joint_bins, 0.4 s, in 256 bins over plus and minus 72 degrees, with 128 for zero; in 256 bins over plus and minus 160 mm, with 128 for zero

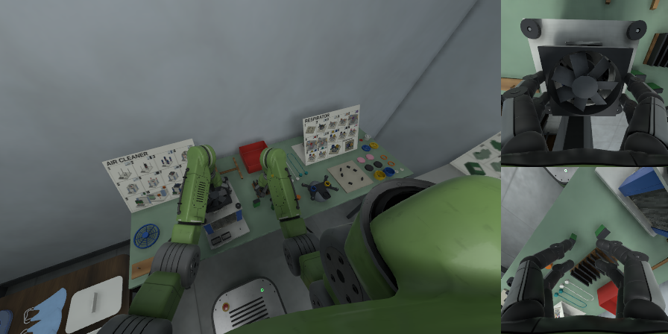R joints 7 -16 48 78 124 143 71, 453 -245 169, 0 0 -100, 69 72 0, 35, tips 18 -26 147, 18 25 146, -18 25 146, -18 -25 146. L joints -26 11 39 61 125 141 -115, 519 -12 205, 1 -1 -100, 8 -100 1, 113, tips 18 65 148, 18 -64 147, -18 -64 147, -18 65 147. Torso joints 846. Base. Head -21 52. Camera 104 -28 886, 58 -22 -79, -35 -94 0

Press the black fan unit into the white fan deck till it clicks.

128 128 128 128 128 128 128 70 128 128 128 128 128 128 128 128 128 128 128 128 128 128 127 128 129 127 129 199 128 128 128 128 128 128 128 128 128 128 128 128 128 128 128 128 128 128
